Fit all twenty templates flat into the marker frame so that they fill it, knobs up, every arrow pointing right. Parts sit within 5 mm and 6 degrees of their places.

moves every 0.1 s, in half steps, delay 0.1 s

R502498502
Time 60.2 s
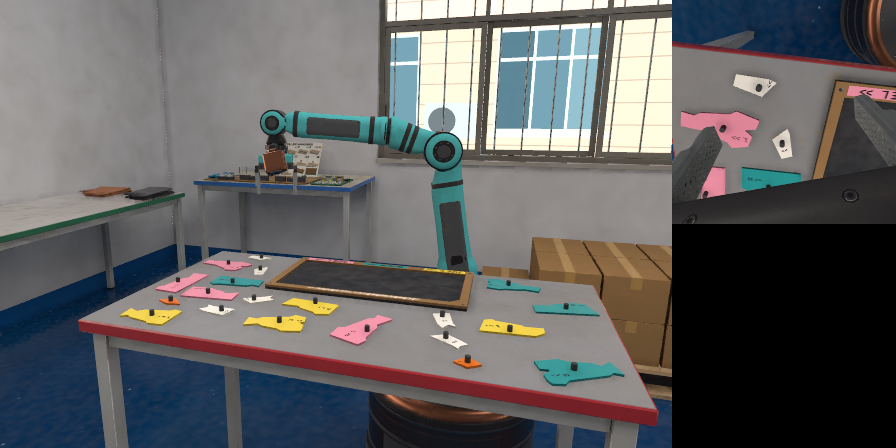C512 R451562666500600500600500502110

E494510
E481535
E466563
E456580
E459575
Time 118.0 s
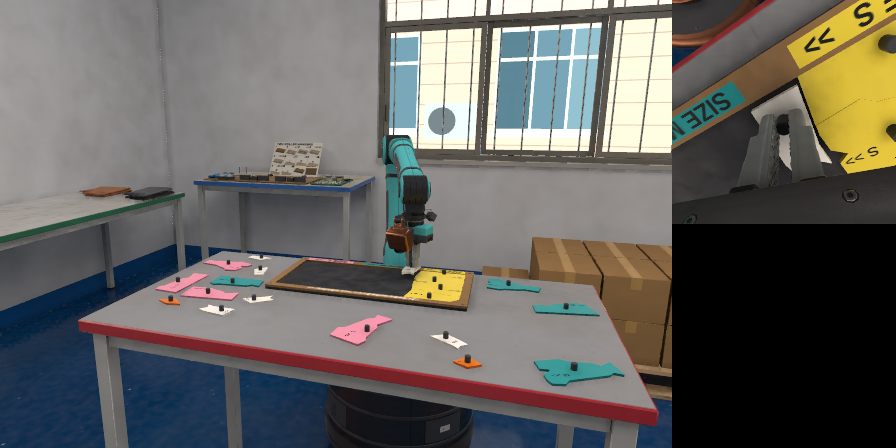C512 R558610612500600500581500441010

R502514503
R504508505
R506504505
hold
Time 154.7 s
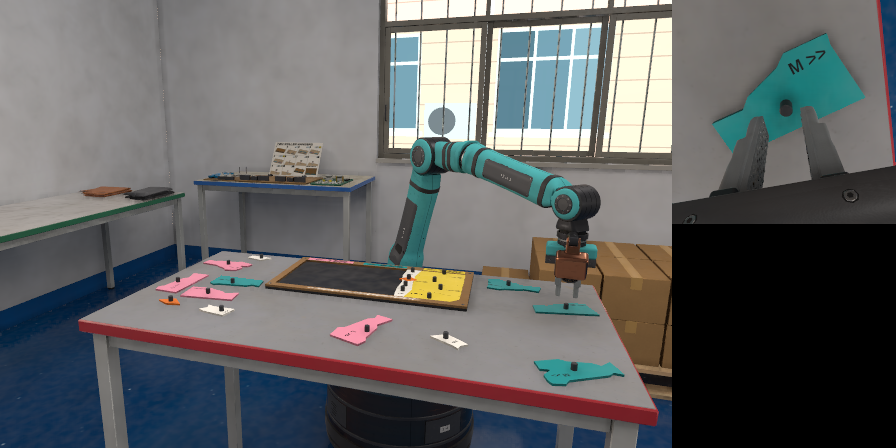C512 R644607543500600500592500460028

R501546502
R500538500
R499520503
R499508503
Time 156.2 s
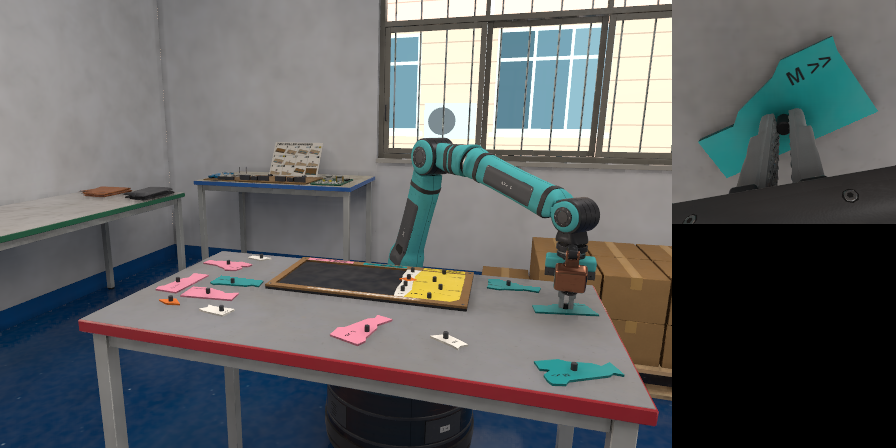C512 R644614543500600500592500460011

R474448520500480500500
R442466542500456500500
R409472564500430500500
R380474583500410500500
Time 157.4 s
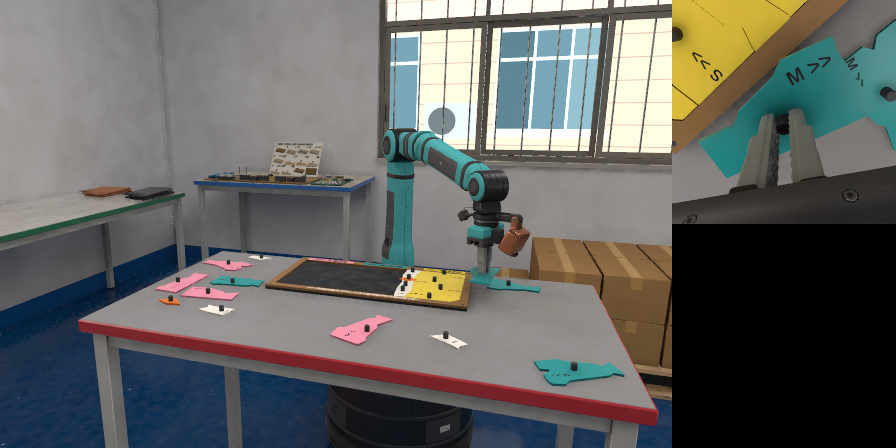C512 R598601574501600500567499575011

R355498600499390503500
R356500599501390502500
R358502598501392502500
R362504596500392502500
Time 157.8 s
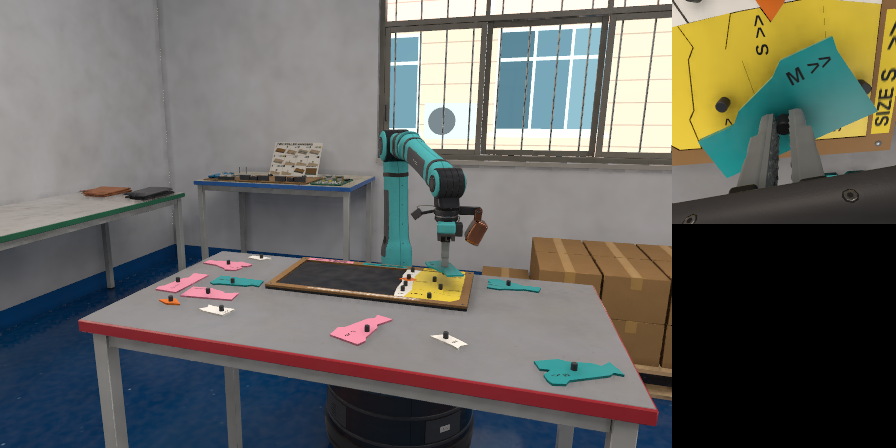C512 R575601590501600499511500599011

R364506596500394502500
R366508592502398502500
R373510588501402503500
R390512575501416503500
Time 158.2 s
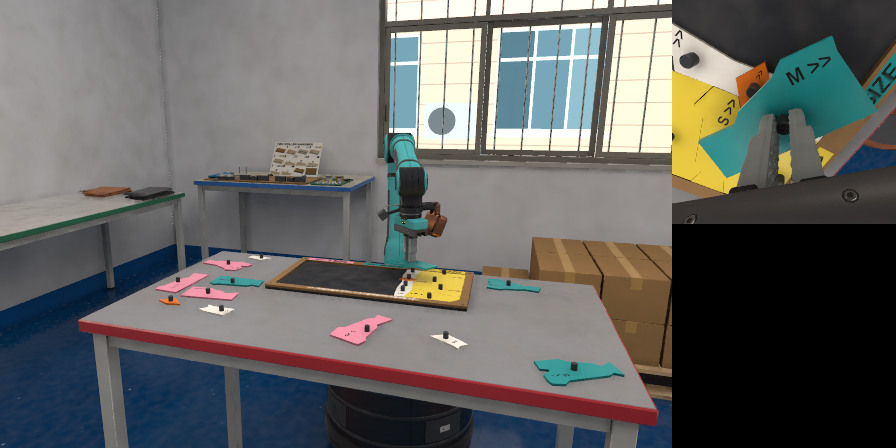C512 R553603605502600499453501588011

R411512562500432503500
R438512543502452504500
R460512528501470504500
R478510514
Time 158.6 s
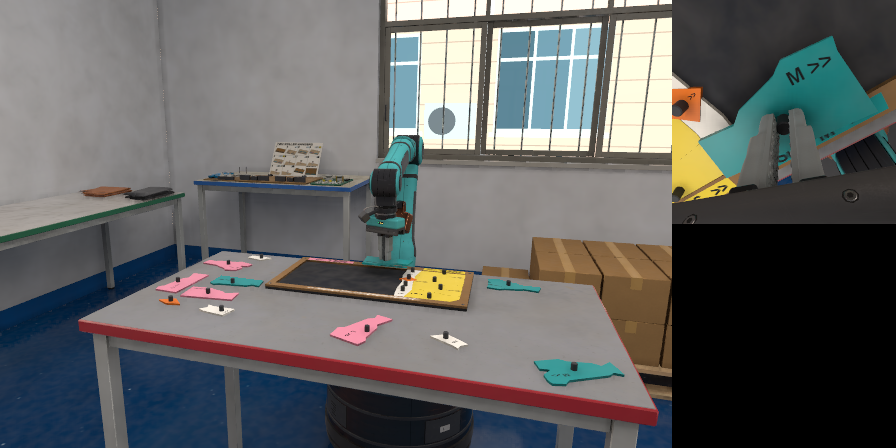C512 R537605616501600500421501562011

R490508507
R497504502500498500500
hold
hold
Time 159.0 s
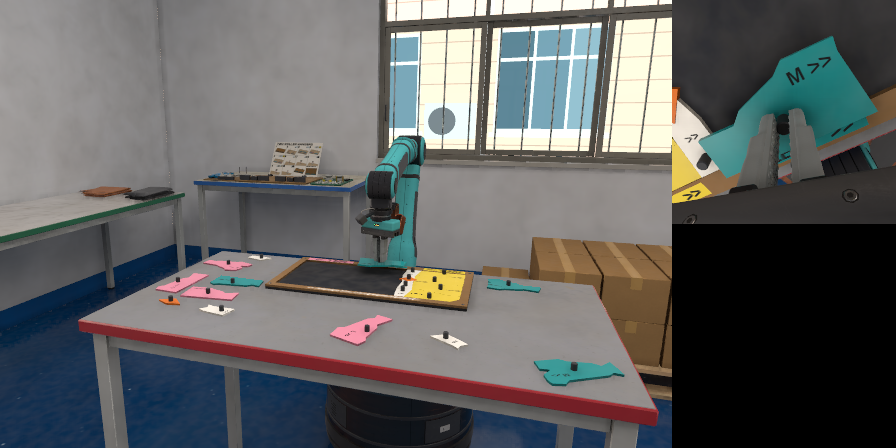C512 R534607618500600500417500556011

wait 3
R501498502
R504498502
hold
hold
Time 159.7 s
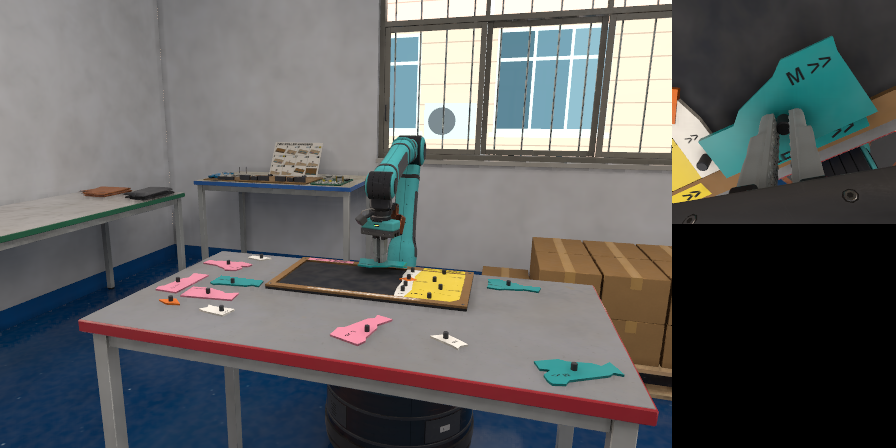C512 R535607618500600500417500556011

hold
R501510502
R501520502
R501526502
R498522501
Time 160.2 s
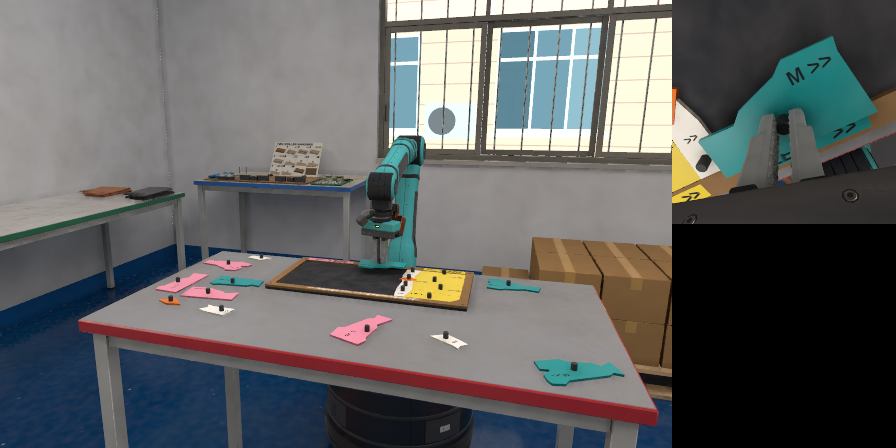C512 R535608618500600500417500556011

R499518503
R499512503
R503508505
R504504507
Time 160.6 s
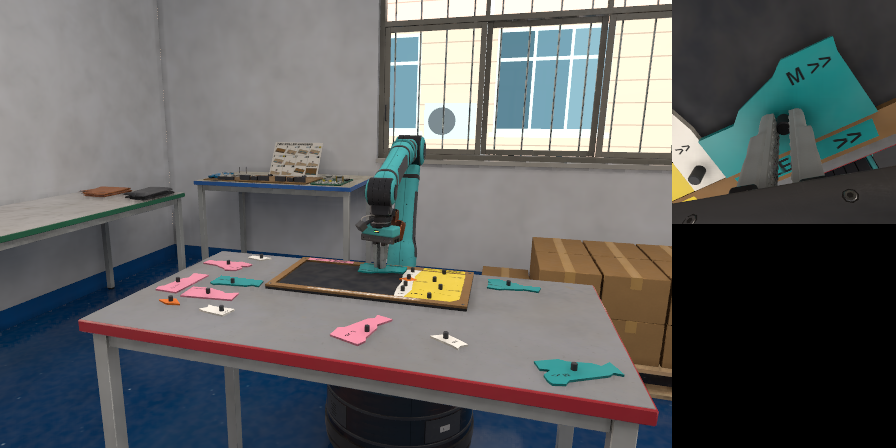C512 R535612618500600500417500556011

hold
hold
hold
R502500503500500500517
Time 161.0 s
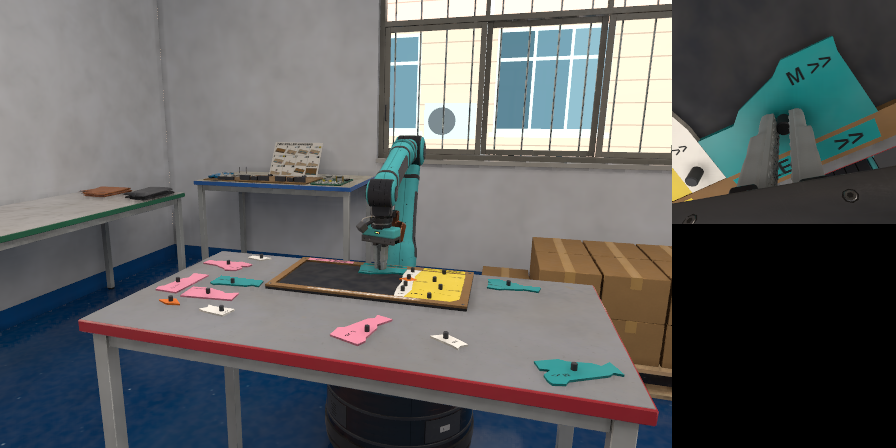C512 R535613618500600500417500556011

hold
hold
R501498502
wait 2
R501478502
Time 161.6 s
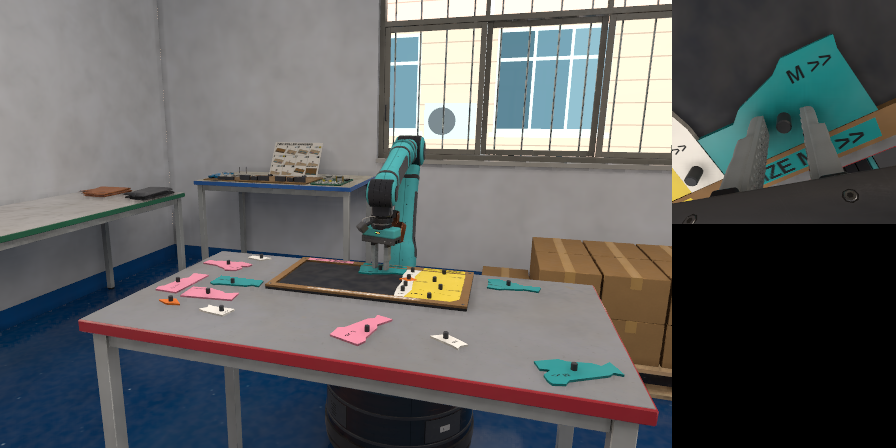C512 R535613618500600500417500556028

R503460501
R512454497
R530462491
R568472478
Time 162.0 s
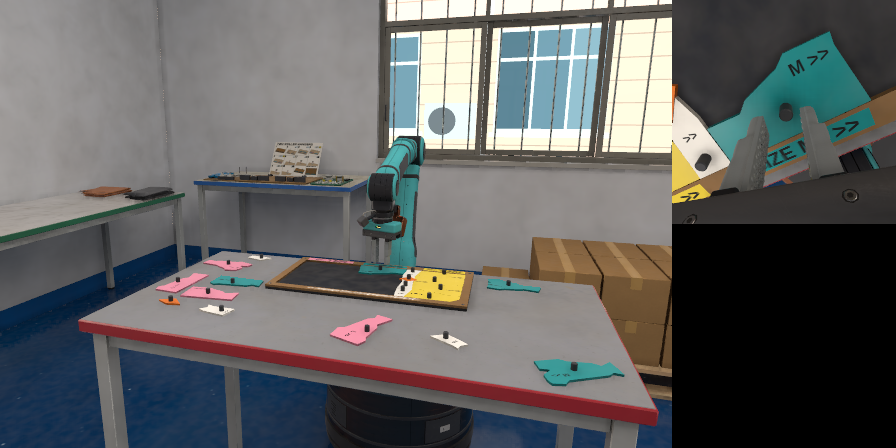C512 R536608618500600500417500556028

R606474464500502500500
R636478454500504500500
R649482449
R658488447499504498500
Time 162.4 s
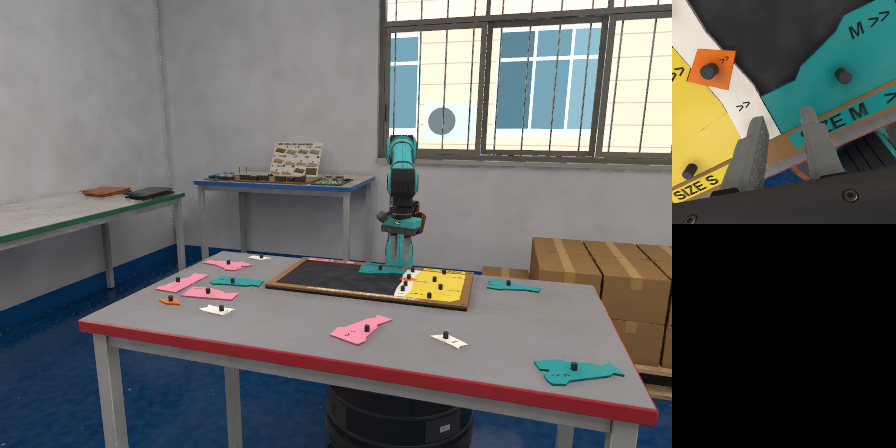C512 R552604612499600500418499557028

R663492444
R670496443500504497500
R672498441500504497500
R673502442500504497500
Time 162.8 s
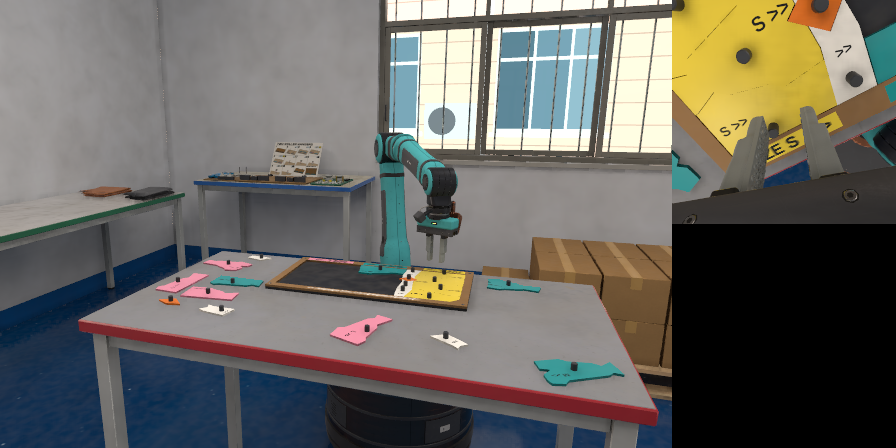C512 R578603603499600500419499559028

R672504443499504496500
R667508446498504497500
R656512448499504498500
R633514456
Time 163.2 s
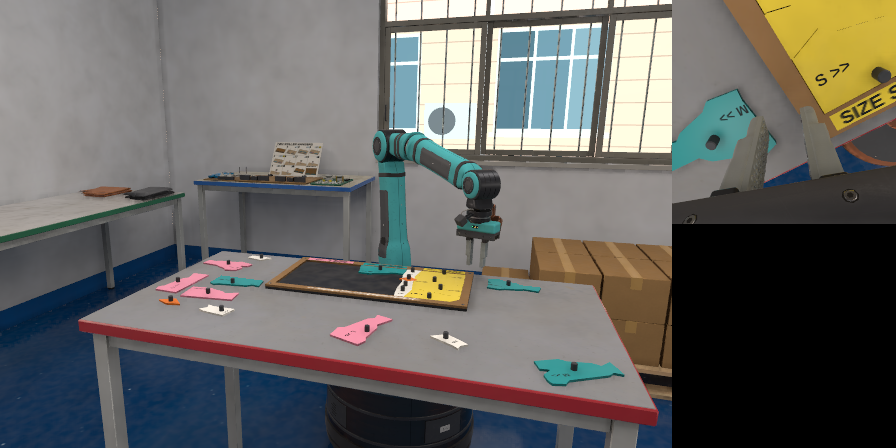C512 R605603594499600500421499561028

R607516465500502497500
R573516476
R546514484
R522510493
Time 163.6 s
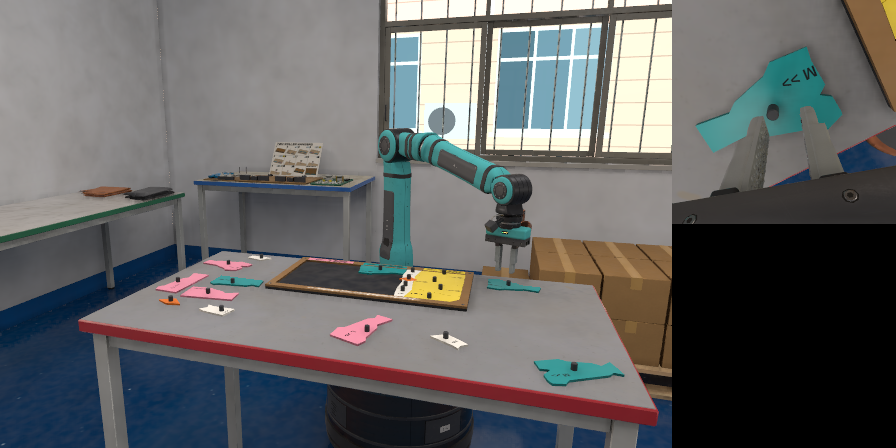C512 R622606588499600500422499562028

hold
hold
hold
hold
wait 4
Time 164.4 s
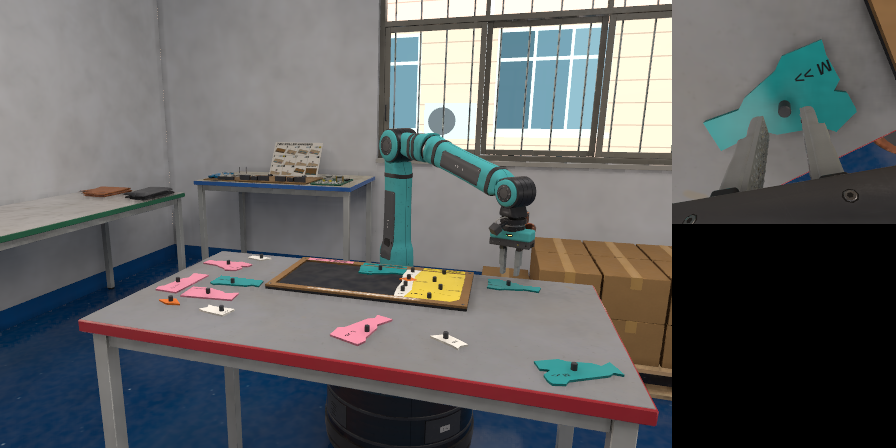C512 R624607587500600500421500562028

R498518504
R498538504
R498546504
R500538503
R500520503
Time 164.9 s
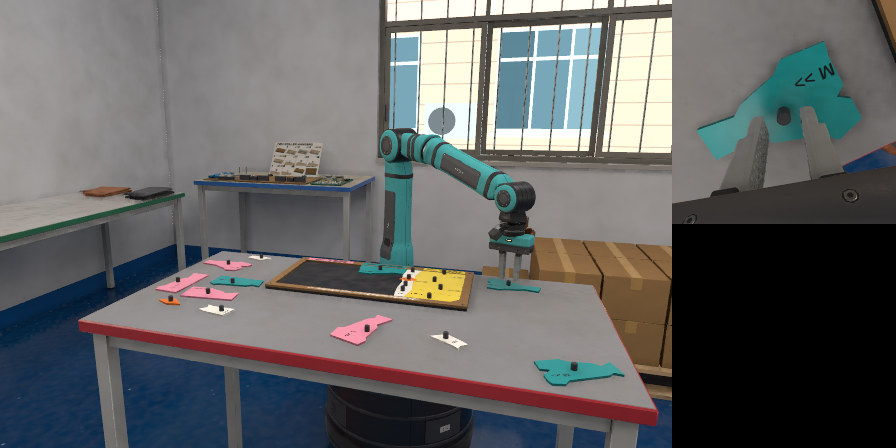C512 R623612587500600500421500562028

hold
hold
hold
R498498501500500500472
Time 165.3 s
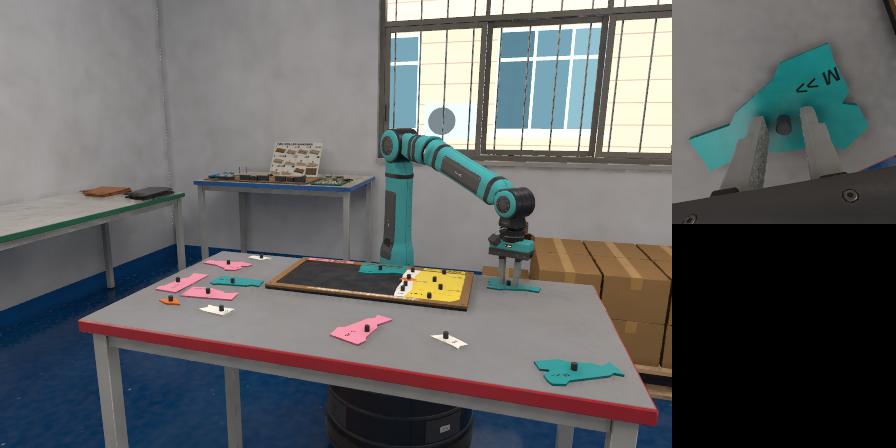C512 R624615587500600500421500562028

hold
hold
hold
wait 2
R500468503
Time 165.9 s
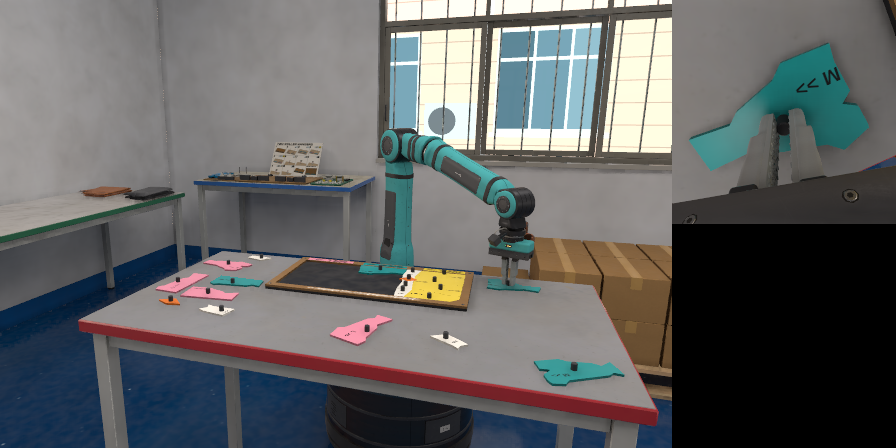C512 R624615587500600500421500562011

R497440502500502500500
R490434503500510500500
R477448506500522500500
R446468510500550500500
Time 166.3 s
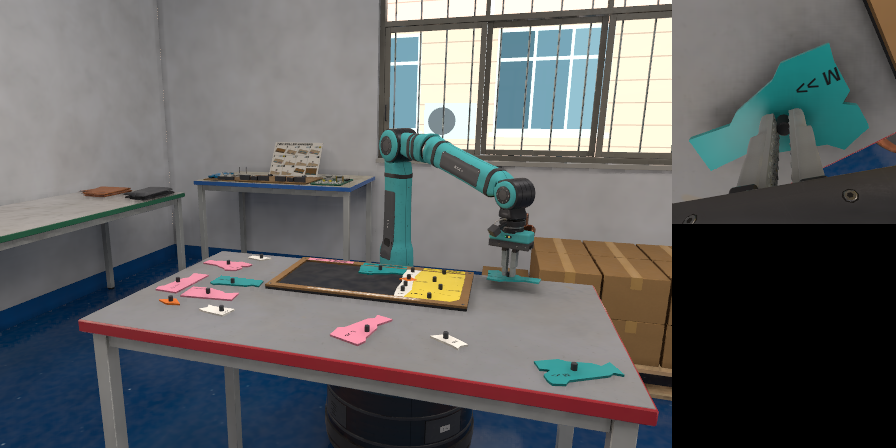C512 R623608587500600500423500564011

R417474517500580500500
R389476522499604501500
R376480523499618502500
R371484523499622502500
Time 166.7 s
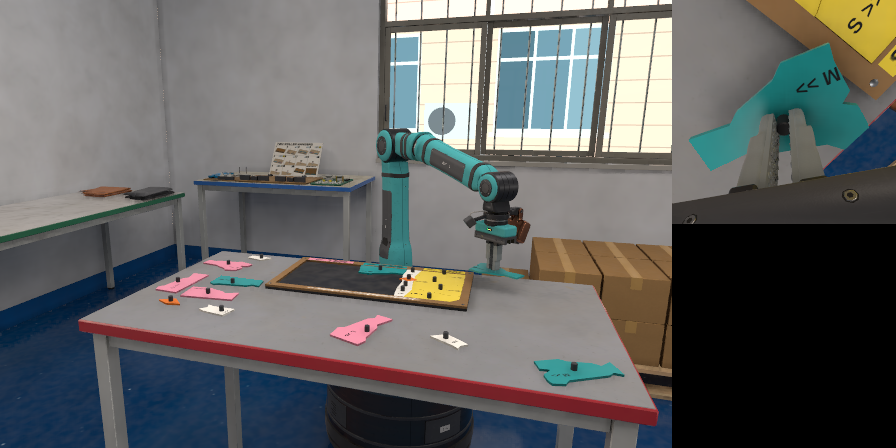C512 R610604589501600501457500590011

R367488523499626502500
R367490524500626502500
R368494524500628502500
R368496524500626502500
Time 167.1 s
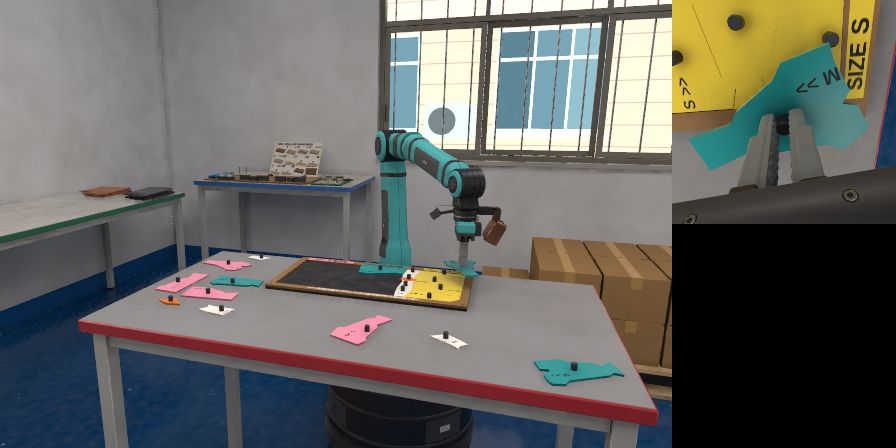C512 R589602593501600500525499597011

R368498524501626502500
R366500524499626503500
R366502523500626503500
R366504523500628503500
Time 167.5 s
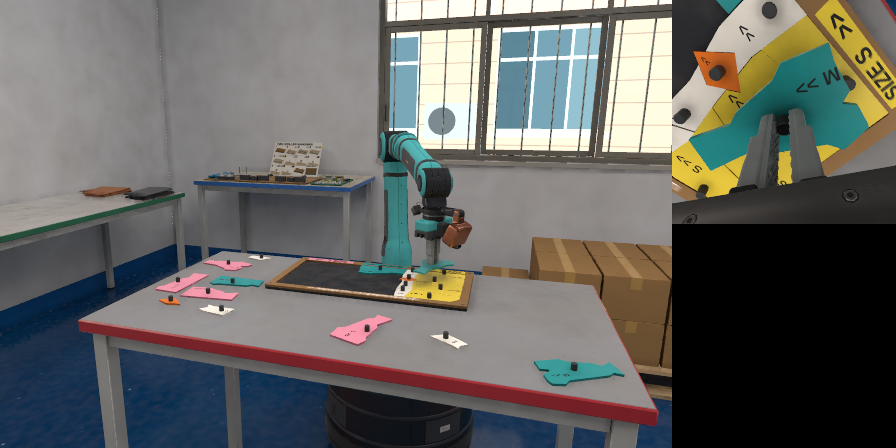C512 R568602596501600500582499557011

R370504522501626503500
R376508521501620503500
R383510521501610504500
R402512518500594504500
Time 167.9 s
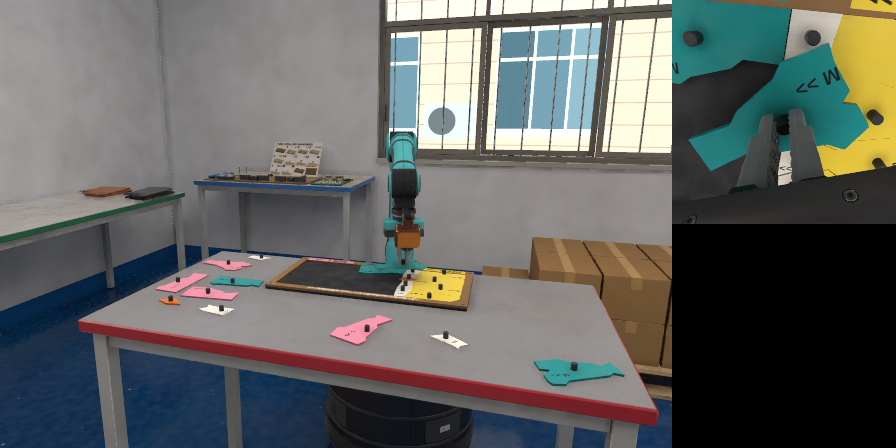C512 R547603600501600500600499492011

R421514514501574504500
R448514509501550502500
R467512505501530502500
R484510504
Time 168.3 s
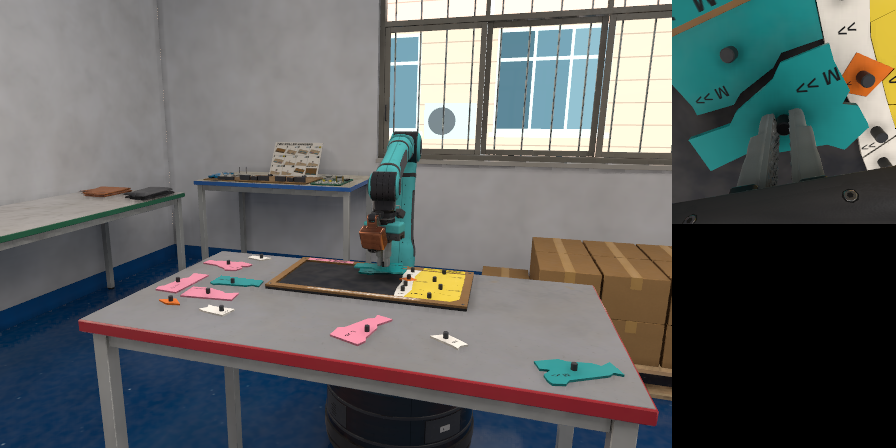C512 R535606602501600500588500453011

R494506501
hold
hold
R501500502
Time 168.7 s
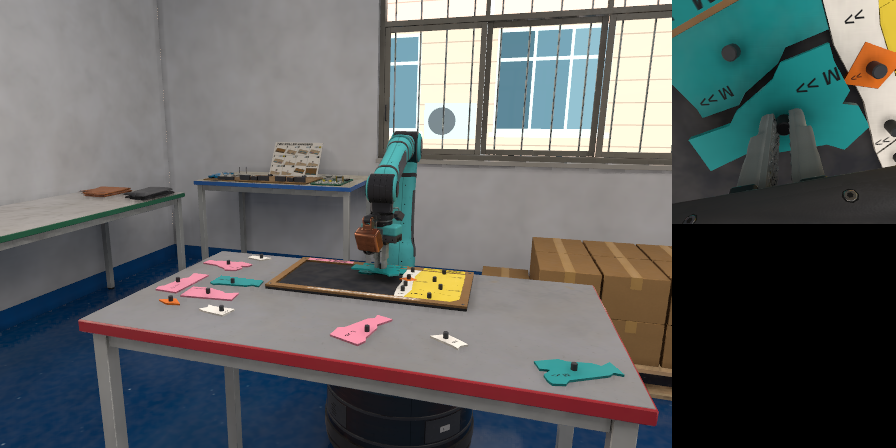C512 R534607602500600501586500450011

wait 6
R501498502
hold
hold
R501510502
R501520502500502500500
R501526502
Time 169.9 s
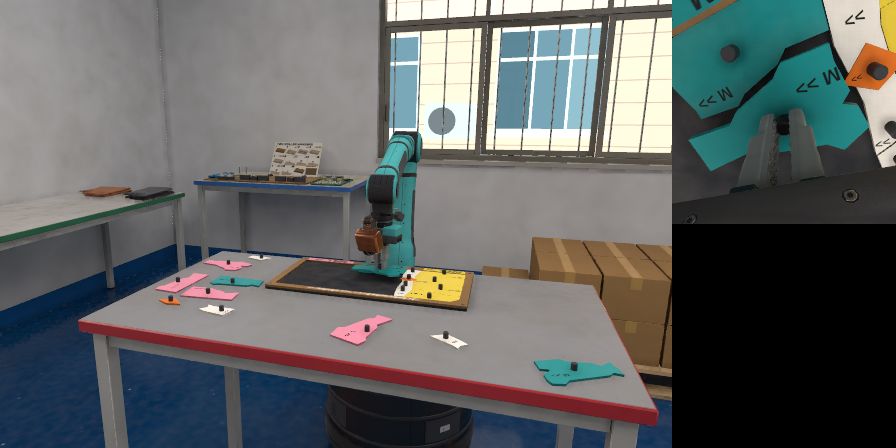C512 R534608602500600501586500450011

R501522502
R501516502
R503512501
R509508504
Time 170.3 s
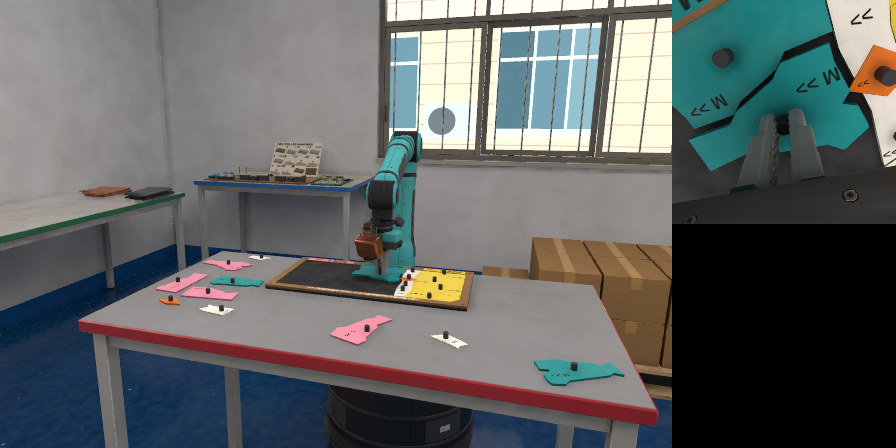C512 R534612602500600501586500449011

R517504509
hold
hold
hold
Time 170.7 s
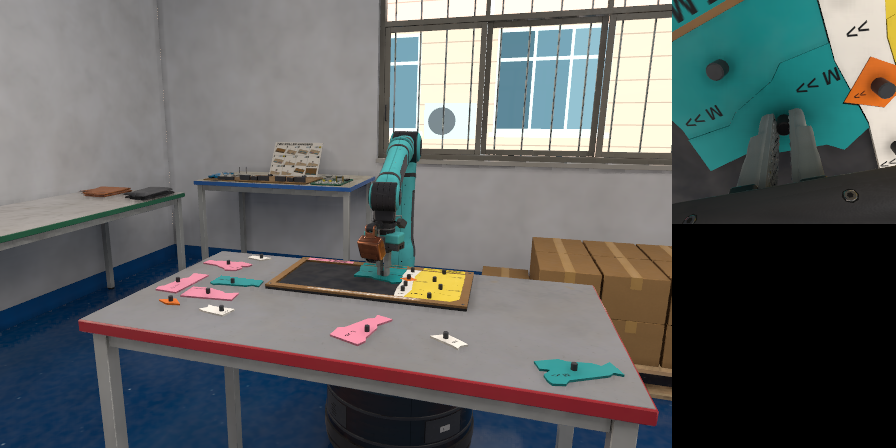C512 R536613602500600500586500449011

R502500503
hold
hold
R502498503500500500517
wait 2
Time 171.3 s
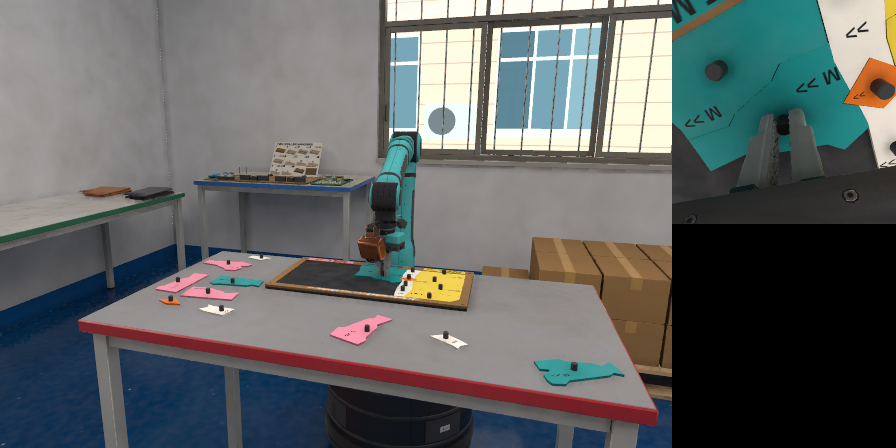C512 R536613603500600500586500449019

hold
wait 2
R499478503
R500460500
R506454490
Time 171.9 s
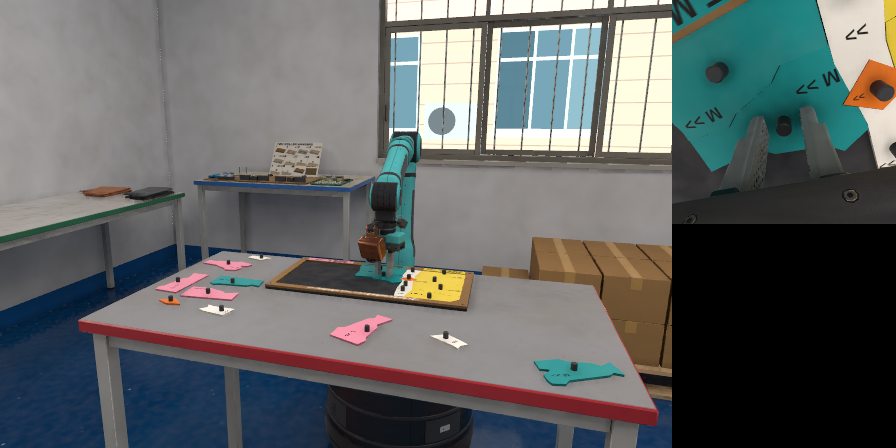C512 R536613603500600500586500449028

R517462474
R537472436498500501500
R559476400497502502500
R577478366495502503500
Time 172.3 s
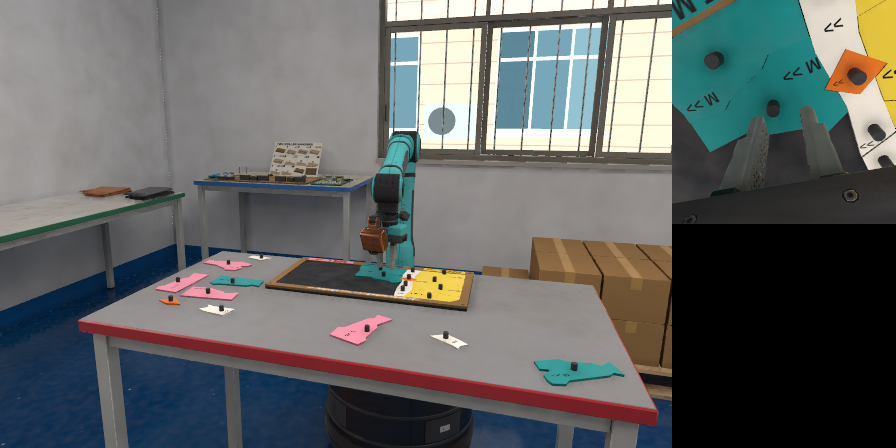C512 R538606599500600500586500449028

R588482350494502501500
R592486342494502501500
R593488341494502501500
R593490341494502501500
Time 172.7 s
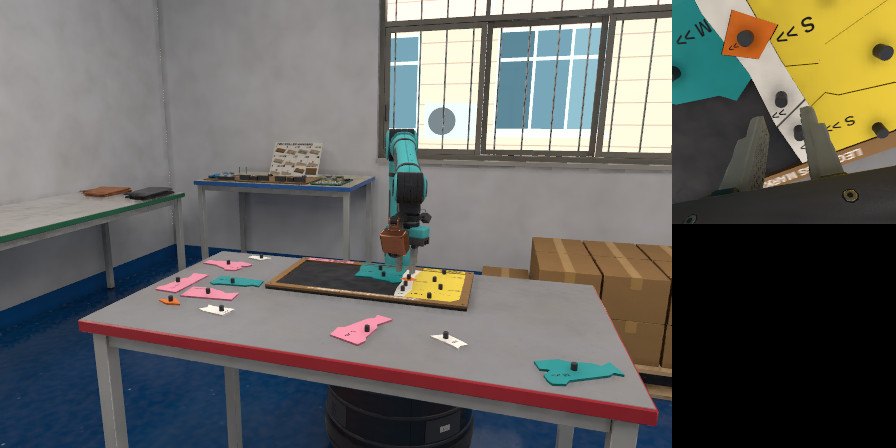C512 R551603576498600498585501448028

R594492339494502501500
R594494339494502501500
R593496339494502501500
R593496339492502503500
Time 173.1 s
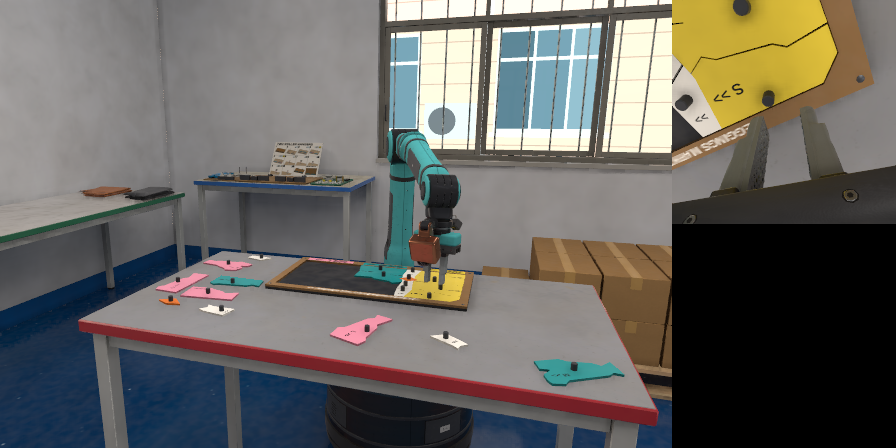C512 R566602551496600495585501447028

R592498338
R592500338492500503500
R591502338494500502500
R590502339492502503500
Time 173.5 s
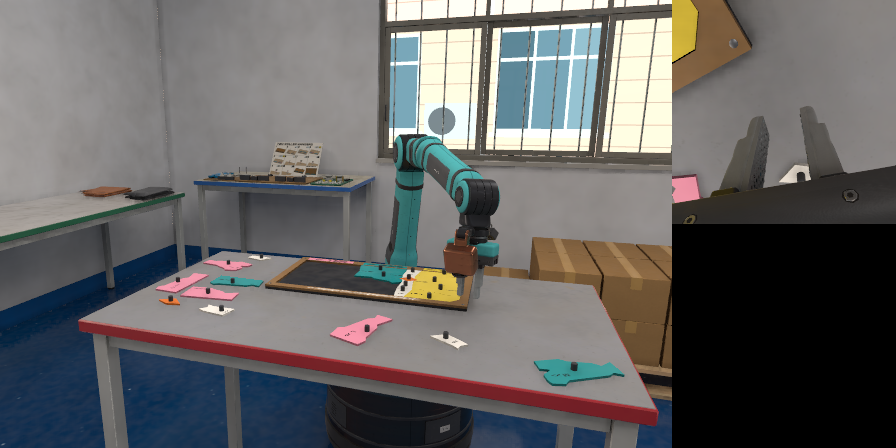C512 R581602524495600493584501447028

R591502341
R590504339492502503500
R590506340
R585510348495502503500
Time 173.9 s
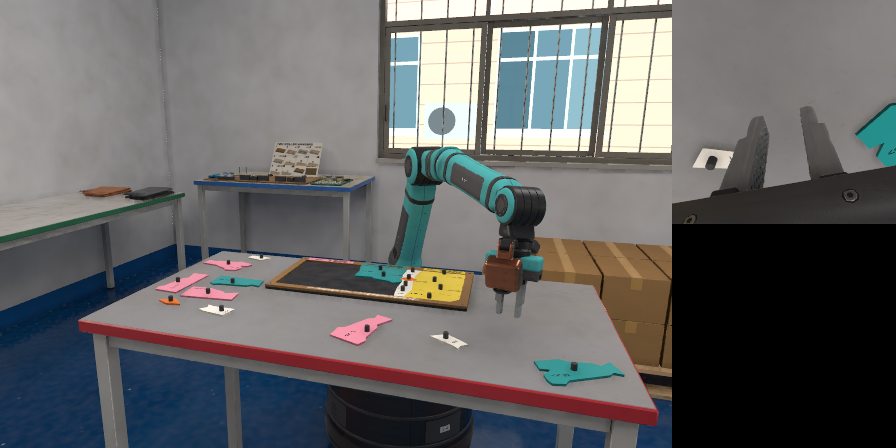C512 R595603498493599490584500446028

R578512359495502503500
R567512383494502502500
R551512407
R534510439496500501500
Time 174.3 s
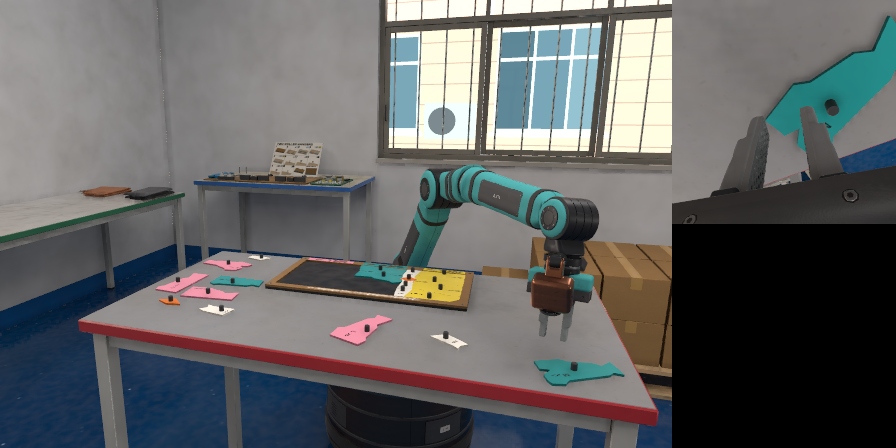C512 R609605475491599488583501445028

R519508463
R509504485
hold
R500498500
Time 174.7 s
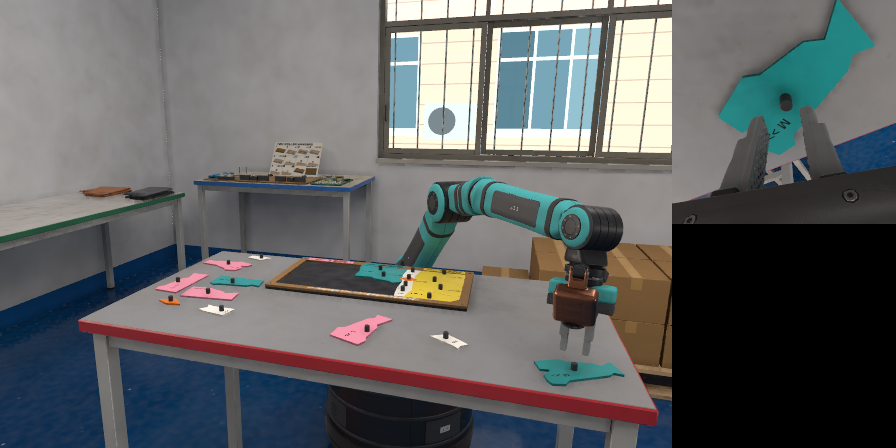C512 R613607467490599486583500445028

hold
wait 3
R495496503
hold
hold
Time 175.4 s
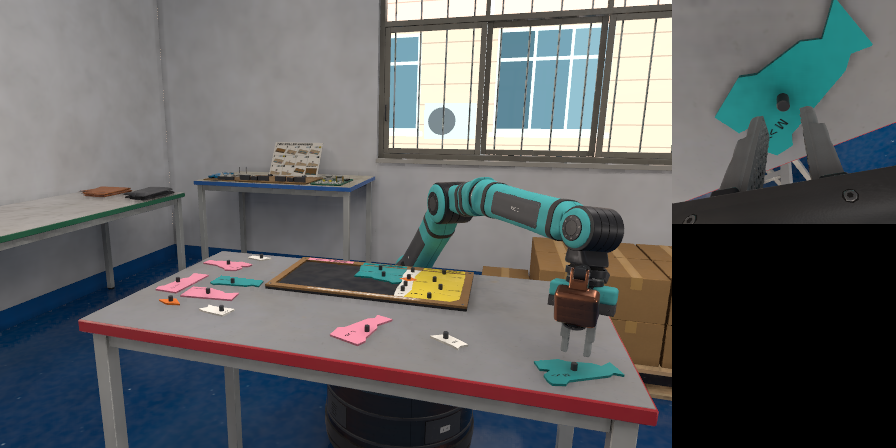C512 R613607466490599486584500445028

hold
hold
R501516502
R503534501
R503544501
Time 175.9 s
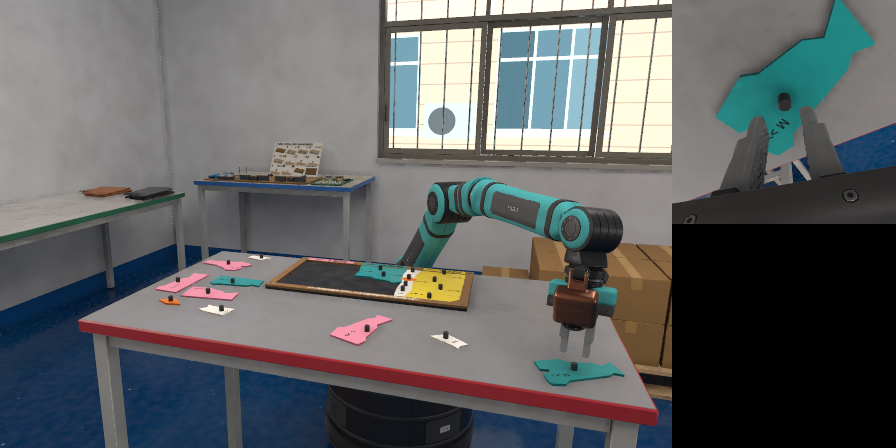C512 R613608466491599486583500445028

R501536502
R499520503
hold
hold
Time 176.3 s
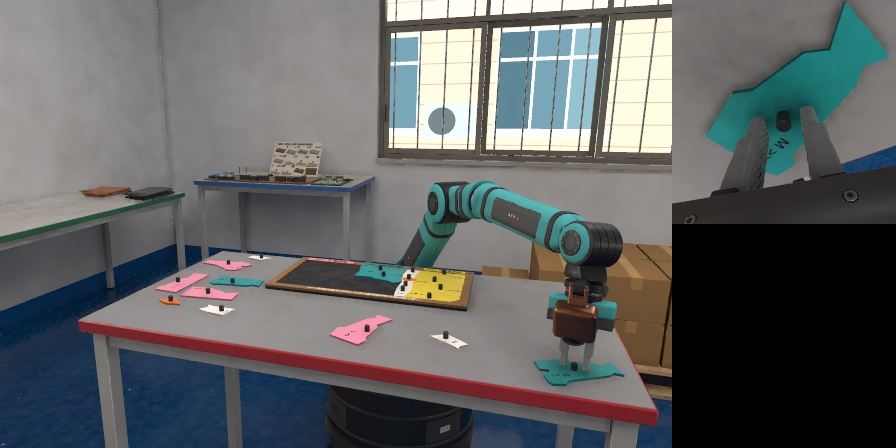C512 R614614466490599486583500445028

hold
R498498501500500500472
hold
hold
hold
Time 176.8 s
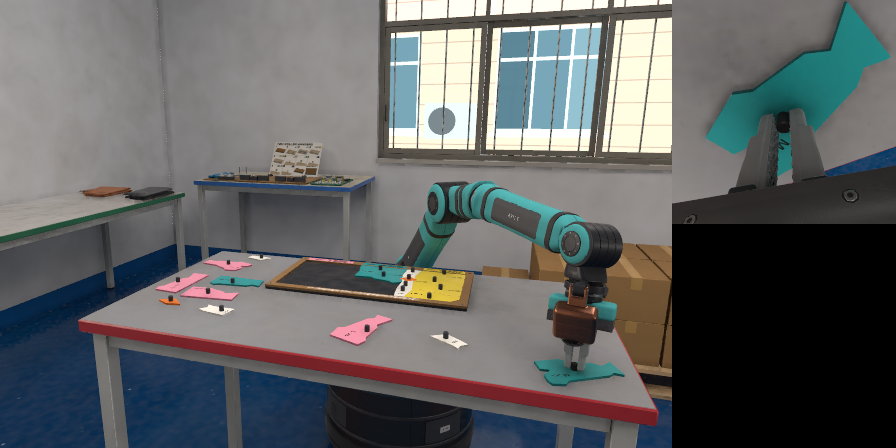C512 R614614466490599486583500445011

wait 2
R498466504
R496442505
R490434514
R481448529500502500500
